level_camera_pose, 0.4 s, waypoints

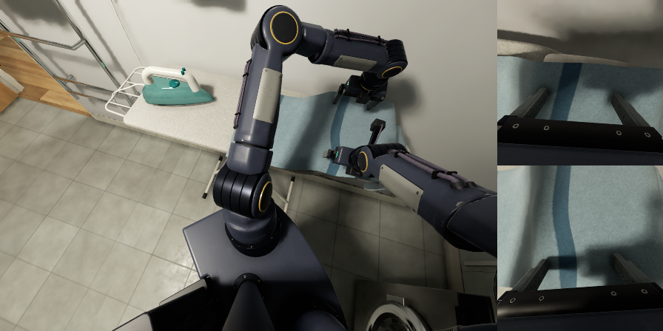R 302 559 298, 13 87 48, 97 -1 -26, 110. L 377 560 528, 8 97 25, 97 -1 -26, 110. Camera 1533, 0 90 44, 100 0 0
R576640325513587548597499474110 L594640382508597525597499474110

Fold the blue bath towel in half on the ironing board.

R576641325 L594641382
